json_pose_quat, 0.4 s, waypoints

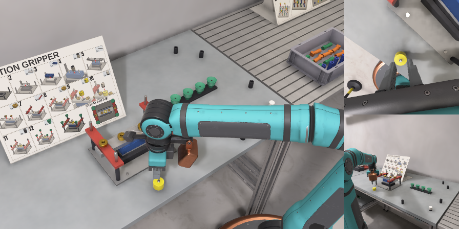R 382 282 78, 0 1 -100, 80 -60 -1, 24. Base. Camera -172 696 1031, 54 -45 -72, -60 -80 4
{"arm": {"position": [0.382, 0.282, 0.078], "rotation": [0.004, -0.895, -0.447, -0.003], "gripper": 0.024}, "base": [0.000, 0.000, 0.000]}

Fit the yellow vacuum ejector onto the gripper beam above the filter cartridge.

{"arm": {"position": [0.375, 0.280, 0.041], "rotation": [0.000, -0.893, -0.451, -0.004]}}
